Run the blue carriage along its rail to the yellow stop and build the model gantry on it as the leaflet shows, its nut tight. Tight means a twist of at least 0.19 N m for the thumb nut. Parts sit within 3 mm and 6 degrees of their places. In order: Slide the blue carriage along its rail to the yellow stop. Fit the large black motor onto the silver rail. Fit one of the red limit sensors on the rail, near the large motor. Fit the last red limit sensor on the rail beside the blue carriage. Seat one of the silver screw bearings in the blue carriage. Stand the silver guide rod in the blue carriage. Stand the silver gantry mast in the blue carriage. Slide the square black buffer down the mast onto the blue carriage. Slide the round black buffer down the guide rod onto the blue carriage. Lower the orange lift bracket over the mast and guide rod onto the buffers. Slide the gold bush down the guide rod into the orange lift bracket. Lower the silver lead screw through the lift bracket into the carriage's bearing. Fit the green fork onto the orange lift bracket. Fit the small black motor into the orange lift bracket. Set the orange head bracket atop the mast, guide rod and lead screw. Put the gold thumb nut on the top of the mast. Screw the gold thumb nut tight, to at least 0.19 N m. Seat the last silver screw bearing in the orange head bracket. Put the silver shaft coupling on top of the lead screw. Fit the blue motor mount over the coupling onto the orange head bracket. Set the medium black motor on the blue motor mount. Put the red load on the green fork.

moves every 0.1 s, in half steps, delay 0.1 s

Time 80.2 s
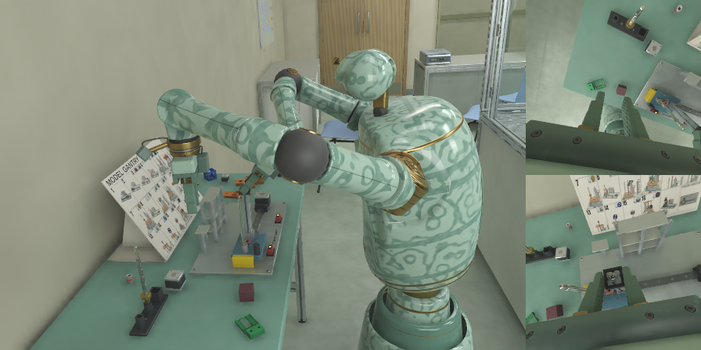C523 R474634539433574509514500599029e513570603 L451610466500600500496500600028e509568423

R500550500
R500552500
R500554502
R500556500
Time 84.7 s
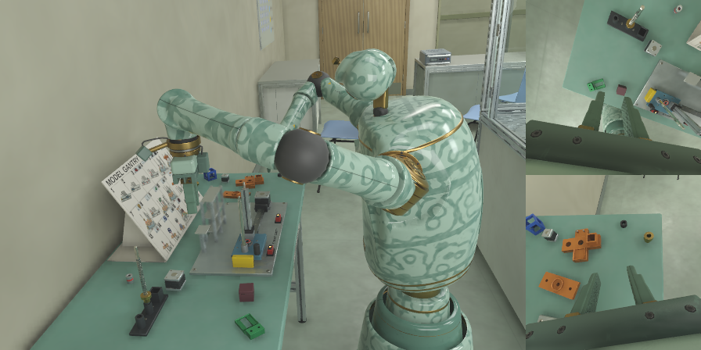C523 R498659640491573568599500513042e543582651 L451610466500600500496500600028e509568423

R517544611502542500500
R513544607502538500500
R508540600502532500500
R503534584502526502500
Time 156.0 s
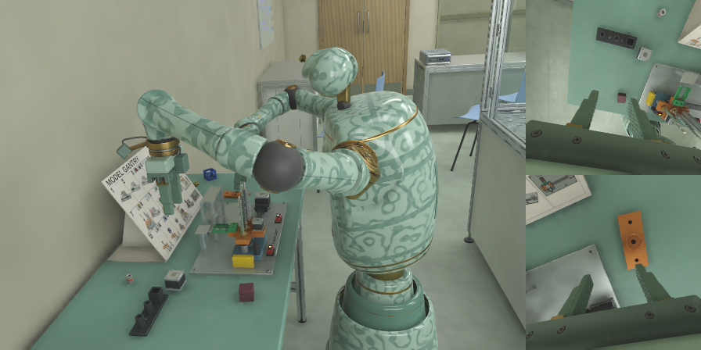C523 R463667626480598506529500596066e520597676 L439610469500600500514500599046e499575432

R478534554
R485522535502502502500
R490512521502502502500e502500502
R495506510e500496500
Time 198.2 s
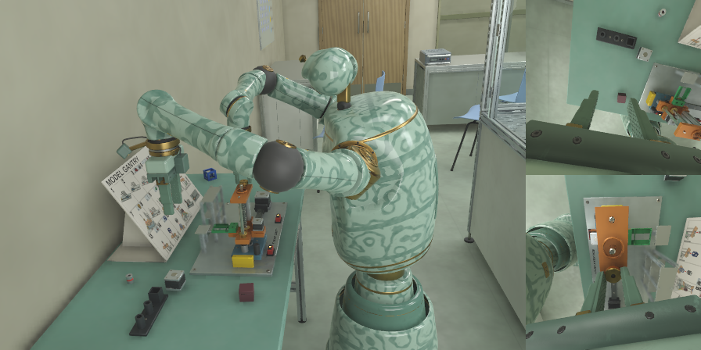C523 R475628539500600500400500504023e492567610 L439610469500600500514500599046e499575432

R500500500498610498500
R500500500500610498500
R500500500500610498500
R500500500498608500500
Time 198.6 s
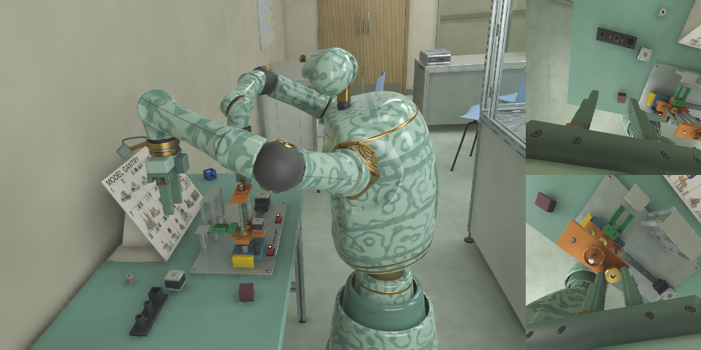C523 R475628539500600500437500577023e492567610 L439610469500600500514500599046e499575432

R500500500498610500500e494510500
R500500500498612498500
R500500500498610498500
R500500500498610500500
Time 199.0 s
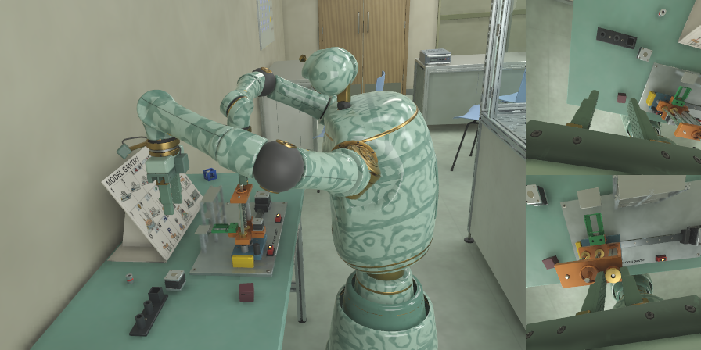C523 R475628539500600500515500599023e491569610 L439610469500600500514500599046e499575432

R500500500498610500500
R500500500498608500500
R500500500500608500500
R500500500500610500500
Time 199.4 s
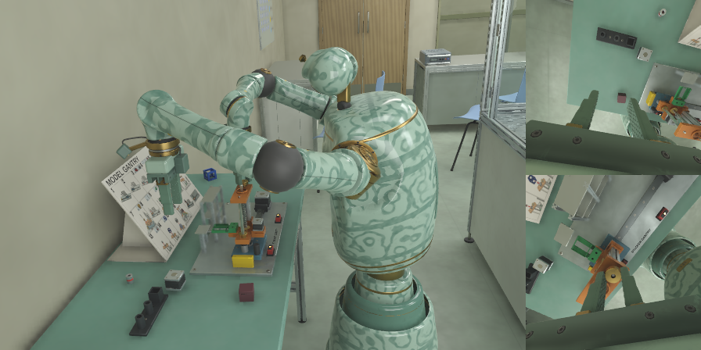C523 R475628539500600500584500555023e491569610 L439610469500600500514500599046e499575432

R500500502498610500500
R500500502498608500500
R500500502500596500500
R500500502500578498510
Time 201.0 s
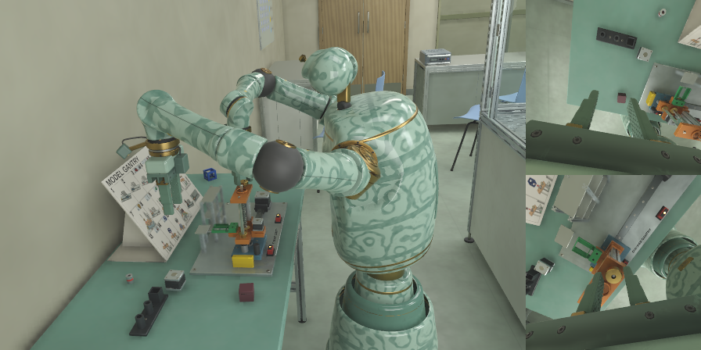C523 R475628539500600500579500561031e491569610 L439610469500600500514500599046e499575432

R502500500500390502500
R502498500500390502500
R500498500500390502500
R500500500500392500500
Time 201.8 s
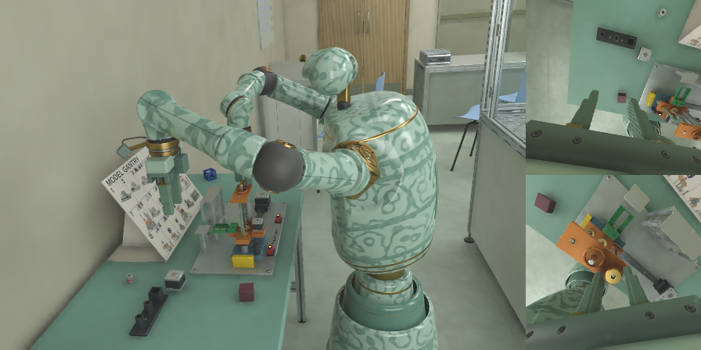C523 R475628539500600500423500563031e492568610 L439610469500600500514500599046e499575432

R500500502500390500500
R502500500500390502500
R502498500500390502500
R502498500500390500500
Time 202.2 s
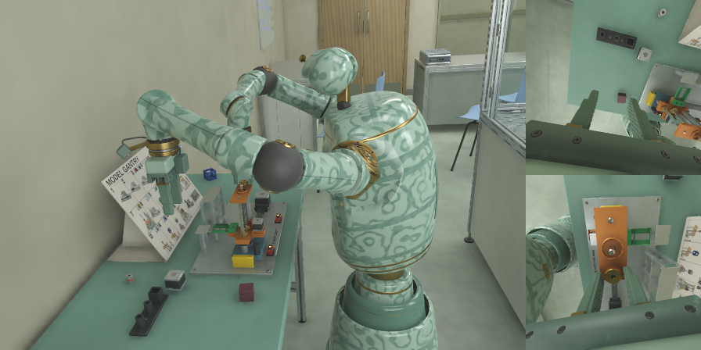C523 R475628539500600500400500495031e492567610 L439611469500600500514500599046e499575432

R500500500502390500500
R500500500502390500500
R502498500500390500500
R502498500500392502500
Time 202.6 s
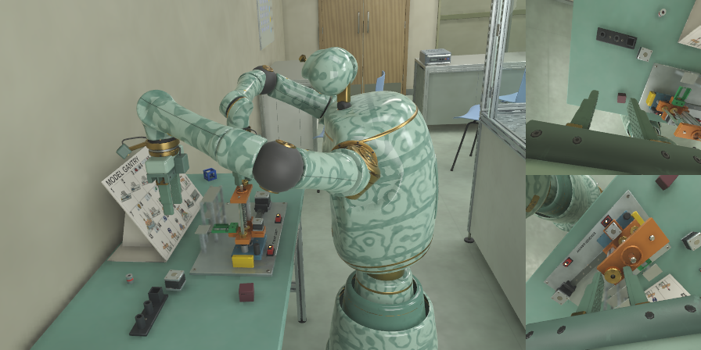C523 R475628539500600500446500416031e492567610 L439611469500600500514500599046e499575432

R500498500500404502500
R500500500500422500481
R502500500500456500500
R502500500500486500500
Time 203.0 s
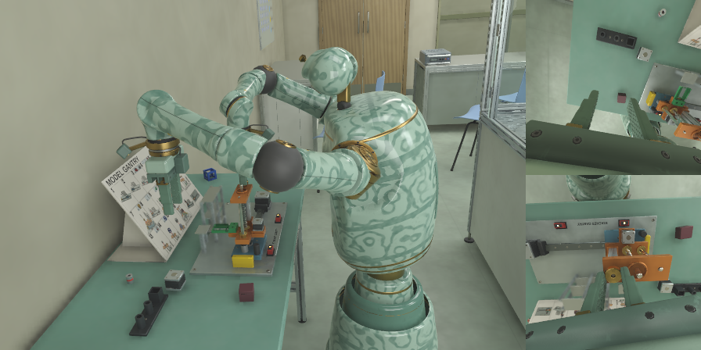C523 R475628539500600500508500400024e492567610 L439610469500600500514500599046e499575432

hold
hold
hold
R502500500500546500500
R502500500500592500500
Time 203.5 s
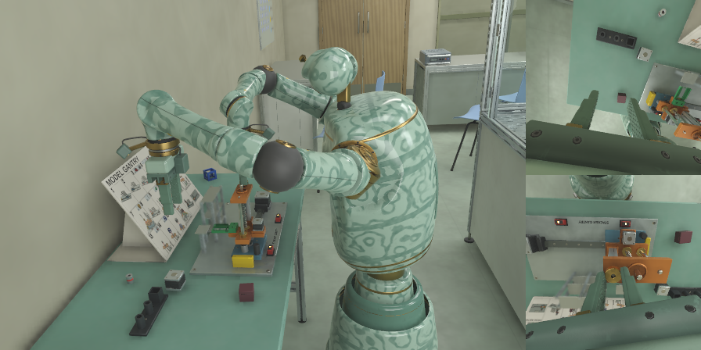C523 R475628539500600500506500400023e492567610 L439610469500600500514500599046e499575432

R502500500500606498500
R502500500500608498500
R502500500500608500500
R502500500500608500500
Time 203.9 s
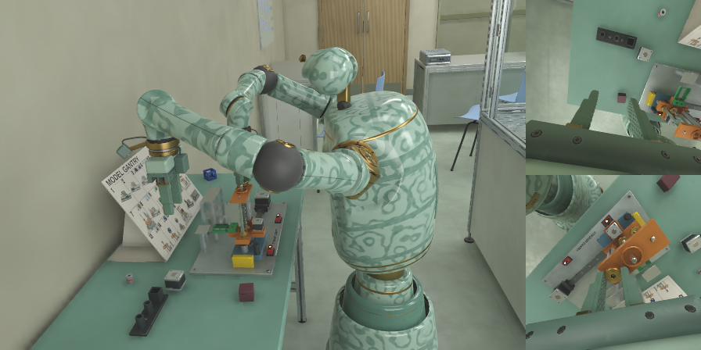C523 R475628539500600500432500427023e492567610 L439610469500600500514500599046e499575432

R502500500498608498500
R502500500498608498500
R500500500498610500500
R500500500500608500500
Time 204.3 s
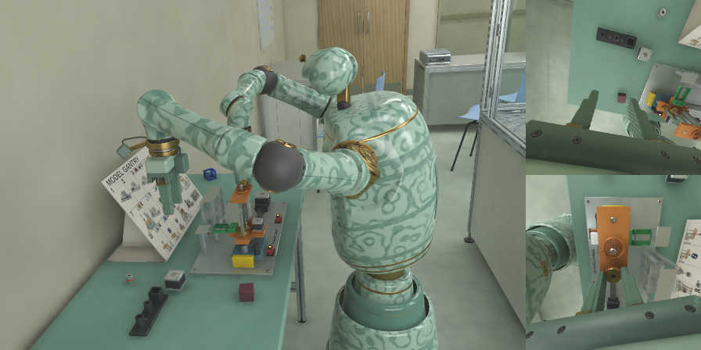C523 R475628539500600500400500501023e492567610 L439610469500600500514500599046e499575432

R500500500500608498500
R500500500498608498500e494510500
R500500500498608500500
R500500500498608500500
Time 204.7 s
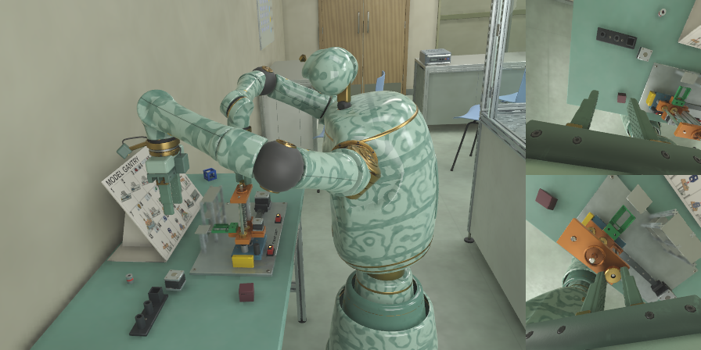C523 R475628539500600500434500575023e492568610 L439610469500600500514500599046e499575432

R500500500498608498500
R500500500498610498500
R500500500498608500500
R500500500498608500500
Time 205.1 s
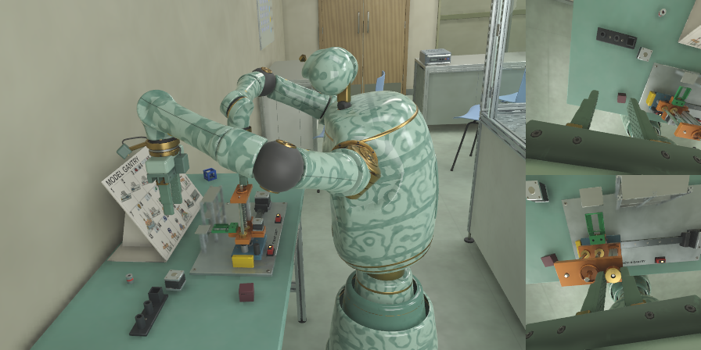C523 R475628539500600500501500600023e491568610 L439610469500600500514500599046e499575432

R500500500498608500500
R498500500498608500500
R500500500498608500500
R500500502498610500500
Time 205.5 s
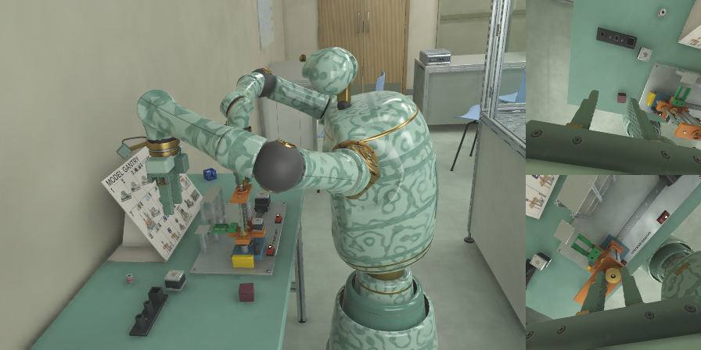C523 R475628539500600500580500560023e491569610 L439610469500600500514500599046e499575432

R500500502498610500500
R500500502500608498500
R500500500500596498500
R500500500500580500500
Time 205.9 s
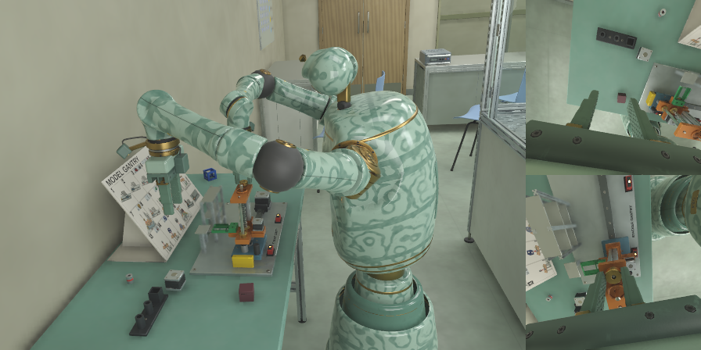C523 R475628539500600500599500483024e491570611 L439610469500600500514500599046e499575432

R500500500500546500500
R500500500500516500500
hold
hold
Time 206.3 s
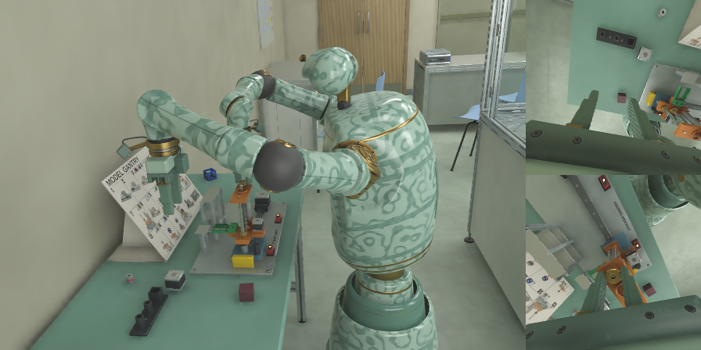C523 R475628539500600500590500456023e490571610 L439610469500600500514500599046e499575432

R500500500500502500510
hold
hold
hold
R502494500500494502500
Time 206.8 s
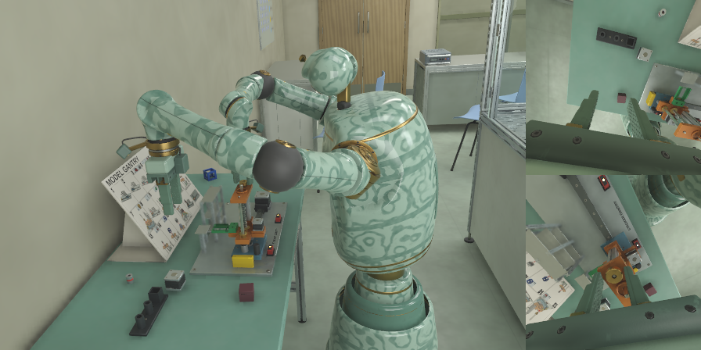C523 R475628539500600500590500456033e490571610 L439611469500600500514500599046e499575432

R502488500500486502500
R500478502500476500500
R499466508500462500500
R492468523500462500500
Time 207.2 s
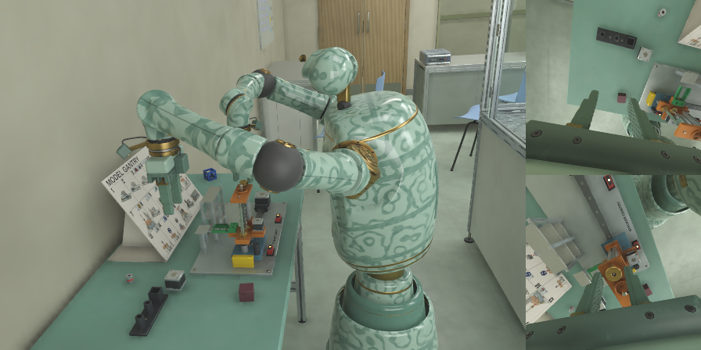C523 R475627539500600500593500462033e491569610 L439610469500600500514500599046e499575432

R482482548500478500500
R470500573500494500515
R461518590500506500500
R458530596500514500500
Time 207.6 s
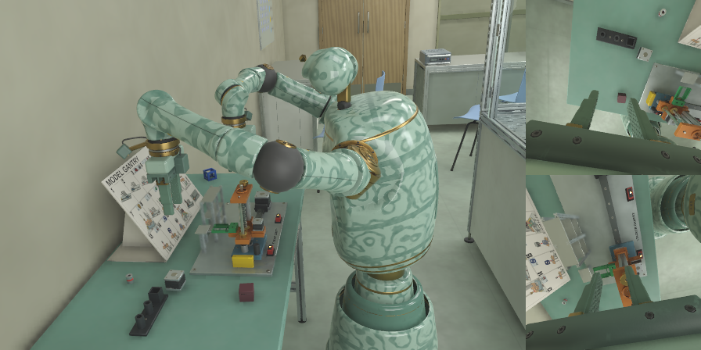C523 R471622549500600500599500483048e493567619 L439610469500600500514500599046e499575432

R458538596500516500500
R460544596502516500500
R460548594502514500500
R461550590502514500500
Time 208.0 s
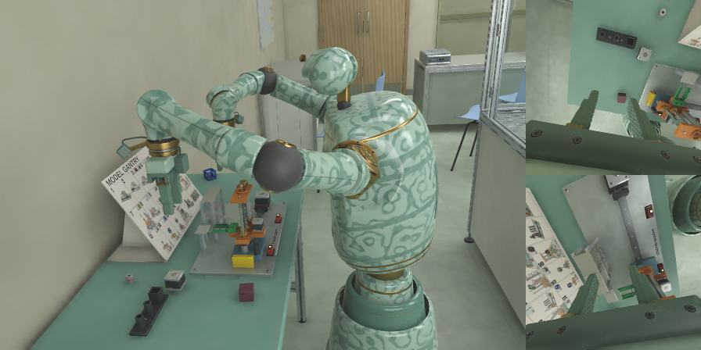C523 R461630570500600500596500472048e494573635 L439610469500600500514500599046e499575432

R463552585500514502500
R466550577500512502500
R475544562502510500500
R481534542502506500500
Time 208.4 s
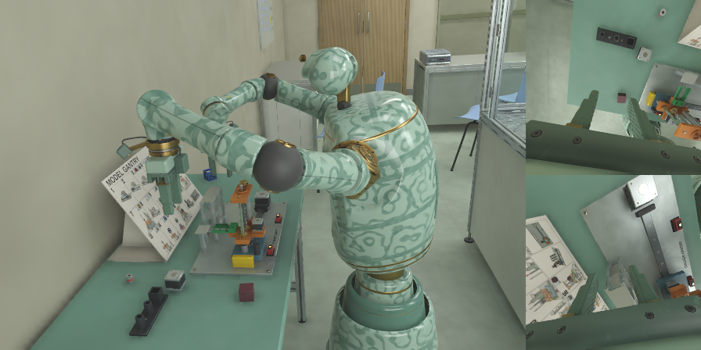C523 R452642589500600499593500463048e497580647 L439610469500600500514500599046e499575432

R490520523500504500500
R497508510
hold
hold
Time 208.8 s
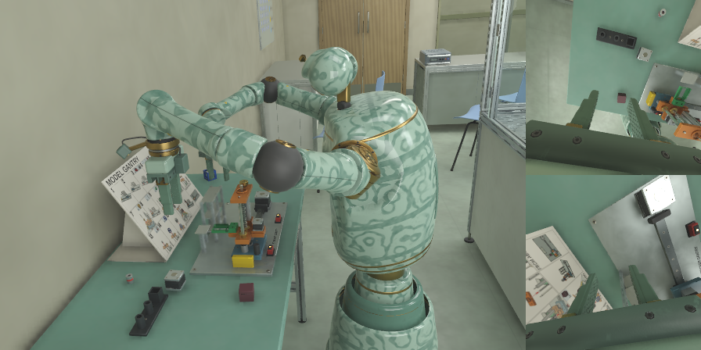C523 R450647595501600500591499460048e497583650 L439610469500600500514500599046e499575432

hold
B501500500
B504500500
R500500500 B507500500
B511500500
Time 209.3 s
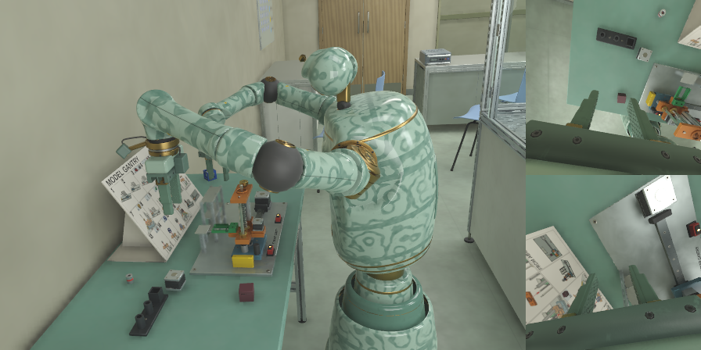C523 R449647595500600500591500460048e497583650 L438610469500600500514500599046e498575432

B514501500
B516501500
B518501500
B520501500
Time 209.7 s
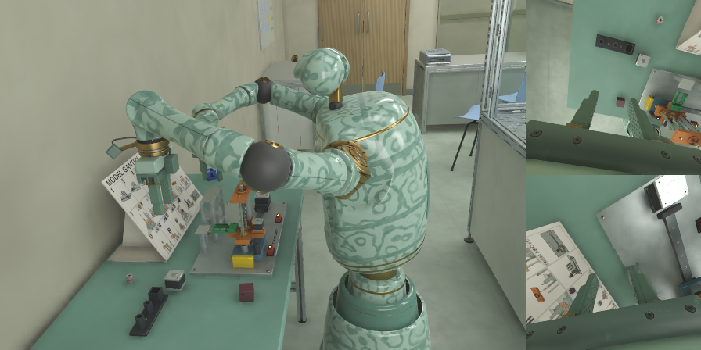C523 R444647596500600500592500460048e491583650 L433610470500600500514500599046e493575433

B521501500
B520501500
B519501500
B517501500
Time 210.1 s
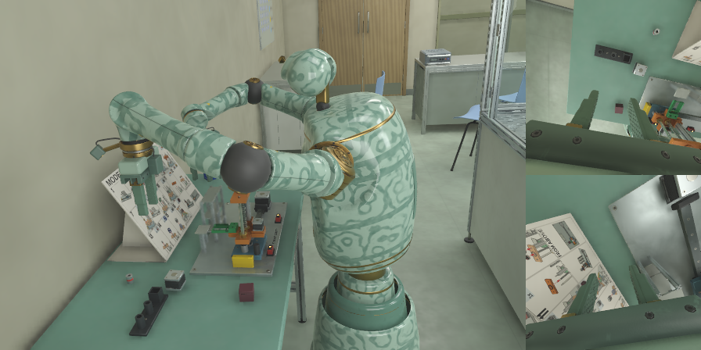C523 R434647597500600500592499460048e482583651 L423611470500600500514500599046e484575434

B515500500
B511500500
B508500500
hold
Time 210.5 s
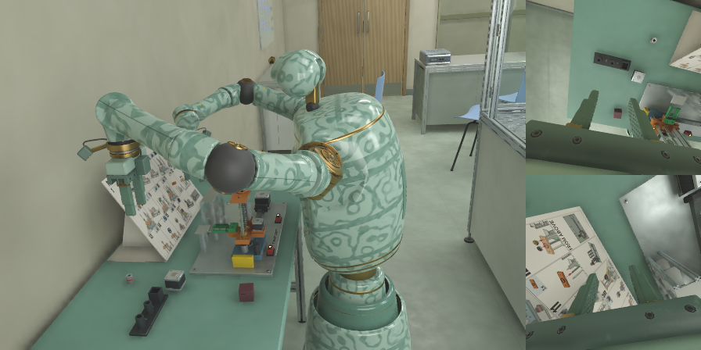C523 R428647598501600500592499460048e476583652 L417611471500600500514500599046e477575434

hold
hold
hold
hold
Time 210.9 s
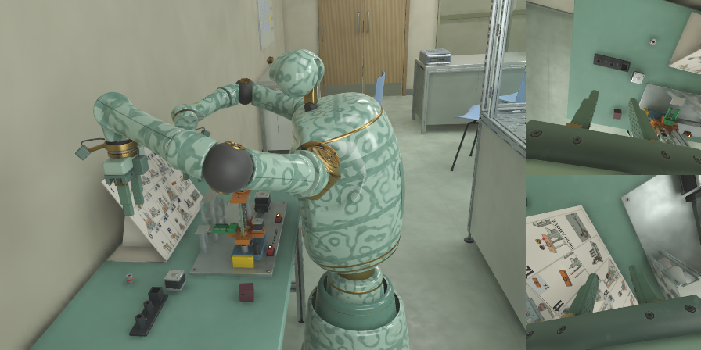C523 R427647598500600500592500460048e475583652 L416610471500600500514500599046e476575435

R499488512500502500500
R498474530500504500500
R494458555500506500500
R486444575500508500500
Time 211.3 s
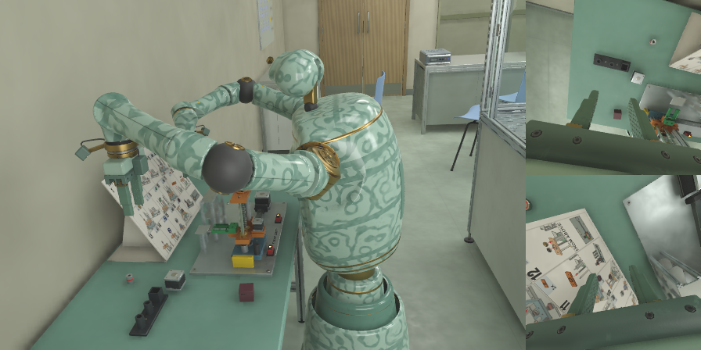C523 R426645601500600500591499458048e476582654 L416611471500600500514500599046e476575435

R477436584500512500500
R471434587500514500500
R465434589502514500500
R461440588502512500500
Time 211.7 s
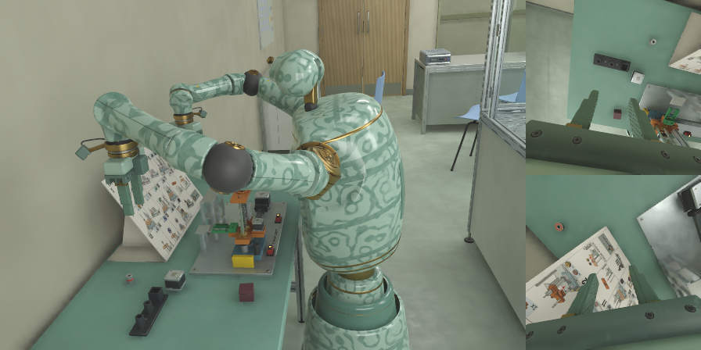C523 R421631619500600499587499451048e482576659 L416610471500600500514500599046e476575435

R461460586502512500500
R461486586502514500500
R462526577502512502500
R466564571502510502500
